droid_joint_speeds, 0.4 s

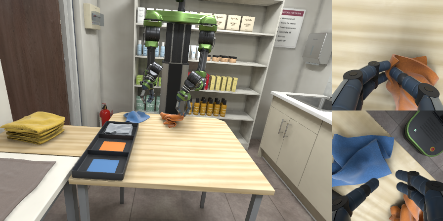R joints -10 -3 125 -31 -94 -137, 461 -211 117, 0 -1 -100, -74 67 -1, 27, tips 0 -23 145, 12 21 146, -12 22 147. L joints -16 19 93 29 -90 109, 598 39 91, 20 10 -97, 3 -99 -10, 0, tips 0 11 146, 12 -4 146, -12 -5 147. Torso joints 646. Base. Camera 1779 -117 534, -94 3 -34, 1 100 8

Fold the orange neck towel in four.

[-0.23, -0.01, -0.03, -0.10, -0.11, 0.22, 0.78, 0.000, 0.000, 0.000, 0.000, 0.000, 0.000, 0.000, 0.000, 0.000, 0.17, 0.00, -0.12, 0.07, 0.22, 0.41, 1.00, 0.000, 0.000, 0.000, 0.000, 0.000, 0.000, 0.000, 0.000, 0.000, 0.000, 0.000, 0.000, 0.000]
